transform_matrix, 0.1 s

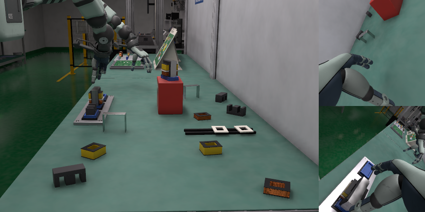R 398 24 123, -21 0 -98, 1 100 0, 81, tips 13 -9 104, 20 89 105, 5 88 106, -8 34 55. L 566 394 100, 0 0 -100, -84 55 0, 81, tips 13 10 104, 20 -88 104, 5 -88 106, -9 -34 55. Base. Camera 577 -1198 342, 5 96 -26, 100 -5 1
right matrix: -0.977 0.014 -0.213 0.398 0.015 1.000 0.001 0.024 0.213 -0.002 -0.977 0.123; gripper: 0.081; thumb: 0.013 -0.009 0.104; index: 0.020 0.089 0.105; middle: 0.005 0.088 0.106; ring: -0.008 0.034 0.055
left matrix: -0.549 -0.836 0.001 0.566 -0.836 0.549 -0.003 0.394 0.002 -0.003 -1.000 0.100; gripper: 0.081; thumb: 0.013 0.010 0.104; index: 0.020 -0.088 0.104; middle: 0.005 -0.088 0.106; ring: -0.009 -0.034 0.055
base: 0.000 0.000 0.000

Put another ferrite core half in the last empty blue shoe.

right matrix: -0.977 0.014 -0.212 0.398 0.015 1.000 0.001 0.025 0.212 -0.002 -0.977 0.123; thumb: 0.013 -0.010 0.104; index: 0.020 0.090 0.105; middle: 0.005 0.087 0.106
left matrix: -0.549 -0.836 0.001 0.565 -0.836 0.549 -0.003 0.394 0.002 -0.003 -1.000 0.100
base: 0.002 -0.001 -0.002
